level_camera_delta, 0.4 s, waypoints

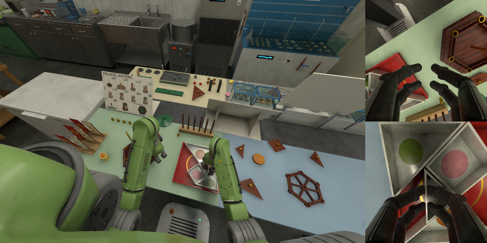R 156 769 258, -2 100 0, -97 -2 24, 0, tips 18 -7 146, 18 7 146, -18 7 146, -18 -7 147. L -131 639 268, 0 100 0, -72 0 70, 16, tips 18 16 147, 18 -16 146, -18 -16 146, -18 16 146. Base. Camera 1660, 0 79 61, 100 0 0

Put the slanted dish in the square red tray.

R500500500500500500506t500497499i500504500m500504499r500495499 L500500500500500500501t500500499i500500500m500499500r500501500 B500500500
